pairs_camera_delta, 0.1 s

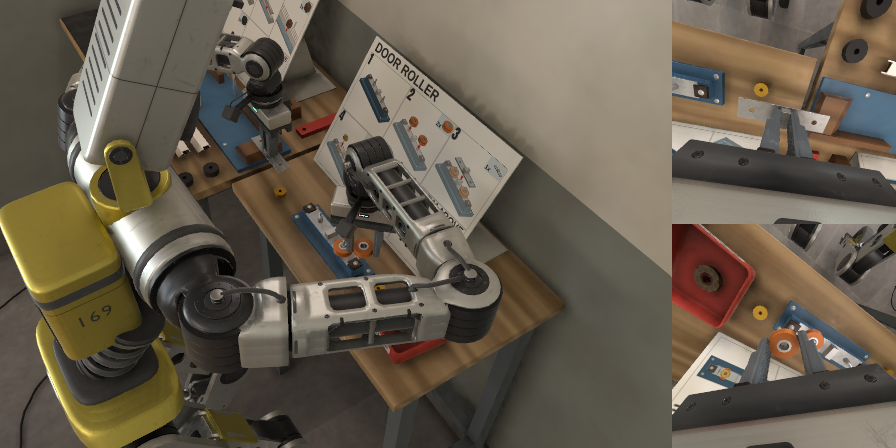R 49 40 1148, -1 67 74, -98 -16 13, 37. L -134 -155 1311, -2 67 74, -53 -64 56, 11. Base. Camera 970, 1 -67 -74

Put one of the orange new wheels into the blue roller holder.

R: position x=-17 y=-16 z=+14 rotation rx=+0.3 ry=-3.5 rz=-3.9 grip=-6 | L: position x=+0 y=+0 z=+0 rotation rx=+0.0 ry=+0.1 rz=+0.0 grip=-11
